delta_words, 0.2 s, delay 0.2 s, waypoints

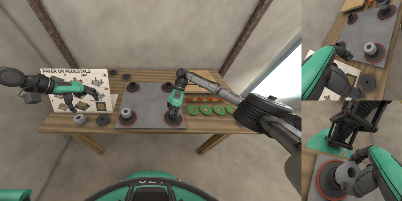R 149 503 359, 0 100 0, -38 0 -92, 50, tips 15 13 124, 24 78 125, 6 78 125, -10 40 63, -21 40 57. L -298 354 293, 0 100 0, -70 0 -71, 84, tips 15 2 124, 23 -96 126, 6 -96 125, -10 -40 66, -21 -39 59. Base. Head 0 45. Camera 586, 0 75 66, 100 0 0

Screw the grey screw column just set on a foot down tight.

R down 2 cw 7 close 15t502534492i498482497m500482495r500500496l500500497 L right 1 open 1t500500500i500500500m500500500r500500500l500500500 B500500500
